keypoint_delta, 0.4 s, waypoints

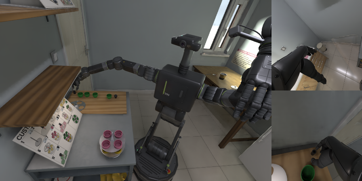R -527 703 1004, -15 96 -23, -83 0 55, 21, tips 15 22 124, 15 72 125, 7 44 75, -10 40 66, -22 39 60. L 316 203 275, 0 100 -1, 56 0 83, 96, tips 15 12 123, 21 -106 124, 4 -106 125, -13 -107 122, -28 -104 102. Base. Camera 783, 5 56 83, 100 -9 0

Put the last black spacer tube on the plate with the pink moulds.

R484506519502499498495499503t500500500i500500500m500500499r500499499l500500500 L500500499 B500500500
